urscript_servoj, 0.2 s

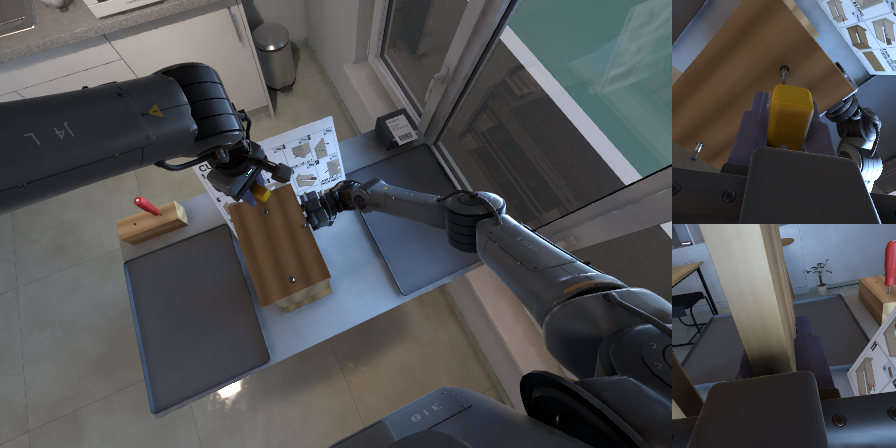R joints 44 19 -86 45 -8 64 38, 505 11 221, 0 100 0, 100 0 0, 20. L joints 121 2 -133 92 -48 30 -144, 506 30 431, 0 0 -100, 60 -80 0, 26. Torso joints 658. Base. Camera 209 -21 963, 30 -13 -94, -40 -92 0
servoj([0.7598, 0.3313, -1.5037, 0.7845, -0.1433, 1.1177, 0.6552]) # right
rq_move(200) # right
servoj([2.1119, 0.0378, -2.3168, 1.6035, -0.8358, 0.5196, -2.5189]) # left
rq_move(186) # left
set_torso([0.658])
set_base([0.000, 0.000, 0.0000])

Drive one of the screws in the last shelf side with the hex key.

servoj([0.7651, 0.3307, -1.5091, 0.7850, -0.1474, 1.1175, 0.6571]) # right
rq_move(255) # right
servoj([2.1161, 0.0413, -2.3155, 1.6102, -0.8365, 0.5190, -2.5199]) # left
rq_move(255) # left
set_base([0.000, 0.000, 0.0001])
